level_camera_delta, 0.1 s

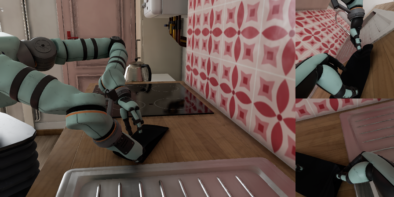R -43 302 565, -6 64 76, 83 46 -32, 0, tips 19 39 104, 14 45 106, 5 38 52. L -40 291 684, 23 92 -31, -55 39 74, 28, tips 13 -11 105, 13 -68 105, 5 -37 62. Camera 323, 0 27 96, 100 0 0

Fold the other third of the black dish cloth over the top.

R500500500t495512495i503484494m500500500 L508500499511496508492t500493499i500507499m500500499
